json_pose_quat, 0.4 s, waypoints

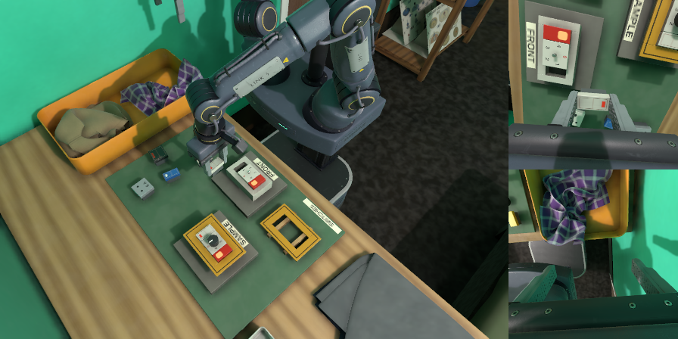R 282 -341 270, 0 0 -100, 0 -100 0, 110. L 484 108 140, 1 0 -100, 100 9 1, 44. Base. Camera 745 537 866, -37 -40 -84, -74 67 0
{"right": {"position": [0.282, -0.341, 0.270], "rotation": [0.000, -1.000, 0.000, 0.001], "gripper": 0.110}, "left": {"position": [0.484, 0.108, 0.140], "rotation": [0.003, 0.676, 0.737, 0.002], "gripper": 0.044}, "base": [0.000, 0.000, 0.000]}

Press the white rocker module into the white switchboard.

{"right": {"position": [0.281, -0.340, 0.270], "rotation": [0.000, -1.000, 0.000, 0.000]}, "left": {"position": [0.412, 0.121, 0.124], "rotation": [0.002, 0.711, 0.704, 0.000], "gripper": 0.034}}
